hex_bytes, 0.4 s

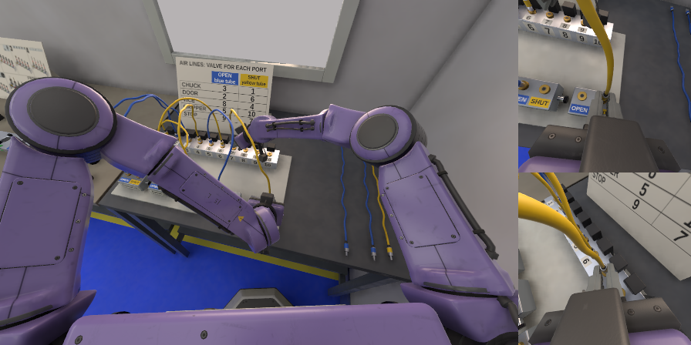R -95 536 548, -55 71 45, 63 0 78, 11. L 30 537 289, 15 70 70, 98 0 -21, 11. Base. Camera 1485, 0 80 60, 100 0 0

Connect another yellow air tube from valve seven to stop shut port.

7C2803840800800800FED7BB80183A800800800FEE800800800
